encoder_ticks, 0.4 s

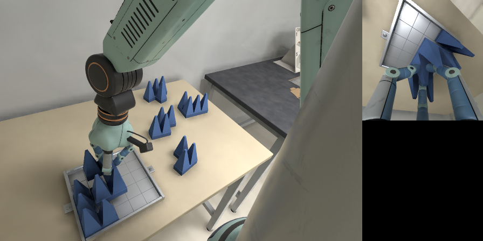R joints -39 13 125 5 32 -67, 277 274 115, -3 14 -99, -21 97 15, 16, tips 0 -14 146, 14 8 146, -15 9 146. Torso joints 274. Base. Camera -44 269 538, 66 -37 -65, -38 -92 13
1606,2192,3474,2100,2411,1281,16,0,-14,146,14,8,146,-15,9,146,274,0,0,2048

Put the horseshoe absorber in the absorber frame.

1608,2200,3469,2102,2413,1278,2,0,-4,140,-2,0,137,0,3,137,274,0,0,2048
